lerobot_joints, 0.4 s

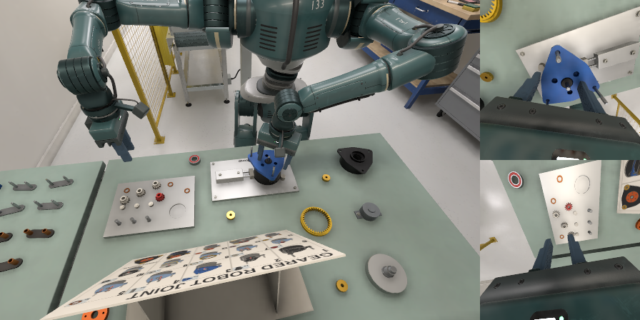R joints 118 70 -122 93 -81 83 -82, 451 -429 191, 1 0 -100, 98 21 1, 30. L joints 96 8 -113 98 -85 64 -113, 380 -37 86, -2 -6 -100, -35 -93 7, 73. Torso joints 457. Base. Camera 825 -118 605, -65 -3 -76, -4 100 -1
{"right_j1.pos": 117.6, "right_j2.pos": 70.0, "right_j3.pos": -121.9, "right_j4.pos": 93.5, "right_j5.pos": -81.3, "right_j6.pos": 83.4, "right_j7.pos": -81.8, "right_grip.pos": 27, "left_j1.pos": 96.0, "left_j2.pos": 7.9, "left_j3.pos": -112.6, "left_j4.pos": 98.2, "left_j5.pos": -85.3, "left_j6.pos": 64.0, "left_j7.pos": -112.8, "left_grip.pos": 66, "t1.pos": 456.8, "forward.pos": 0.0, "left.pos": 0.0, "turn_left.pos": 0.0}

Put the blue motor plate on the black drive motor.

{"right_j1.pos": 114.8, "right_j2.pos": 67.4, "right_j3.pos": -122.0, "right_j4.pos": 90.8, "right_j5.pos": -80.8, "right_j6.pos": 80.8, "right_j7.pos": -82.1, "right_grip.pos": 22, "left_j1.pos": 97.2, "left_j2.pos": 8.2, "left_j3.pos": -111.5, "left_j4.pos": 98.8, "left_j5.pos": -84.0, "left_j6.pos": 65.4, "left_j7.pos": -112.9, "left_grip.pos": 66, "t1.pos": 456.7, "forward.pos": 0.0, "left.pos": 0.0, "turn_left.pos": 0.0}
